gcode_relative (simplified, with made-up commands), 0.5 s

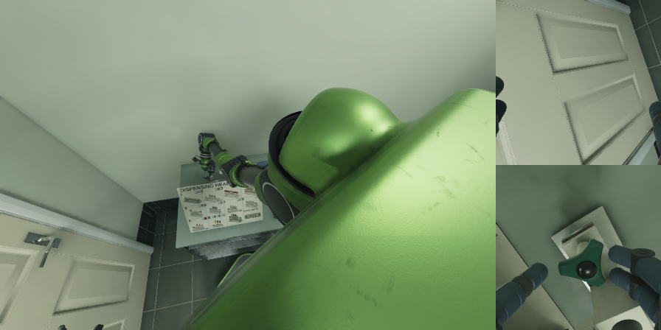R 598 -346 124, 0 0 -100, 44 -90 0, 55, tips 0 -37 145, 12 35 147, -12 36 147. L 427 422 184, 68 18 -71, -68 -18 -71, 126, tips 0 75 145, 12 -74 147, -12 -74 147. Base. Head -52 55. Camera 78 -57 994, 35 -45 -82, -79 -61 0

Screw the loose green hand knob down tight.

T1 G91 G1 X-0.5 Y0.1 Z-2.0 A0.0 B0.0 C0.0 S45.6
T1 M100 (thumb) 0.0 5.2 0.0
T1 M100 (index) 0.0 -4.6 0.0
T1 M100 (middle) 0.0 -7.2 -1.0
